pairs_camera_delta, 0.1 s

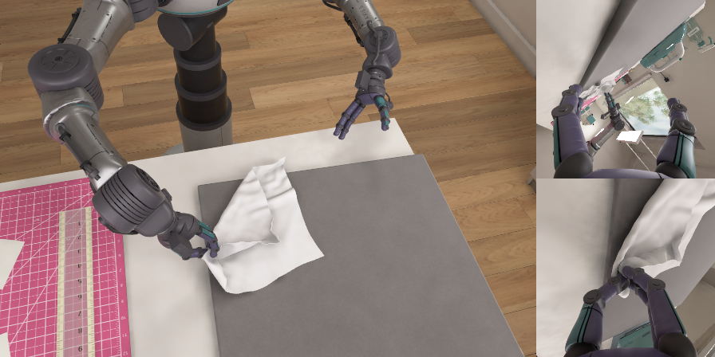R -89 105 662, 44 48 76, 79 -61 -7, 0, tips 0 -3 97, 8 2 98, -8 3 98. L 163 -86 791, -29 91 -30, 64 -5 -77, 83, tips 0 50 95, 8 -49 96, -8 -49 96. Camera 1510, 3 -58 -82

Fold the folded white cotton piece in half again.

R: position x=-5 y=+5 z=+5 rotation rx=-0.5 ry=-1.2 rz=-4.1 grip=+1 thumb thumb_x=+0 thumb_y=+15 thumb_z=-8 index index_x=+0 index_y=-12 index_z=-6 middle middle_x=+0 middle_y=-13 middle_z=-6 | L: position x=+0 y=+0 z=+0 thumb thumb_x=+0 thumb_y=+0 thumb_z=+0 index index_x=+0 index_y=+0 index_z=+0 middle middle_x=+0 middle_y=+0 middle_z=+0
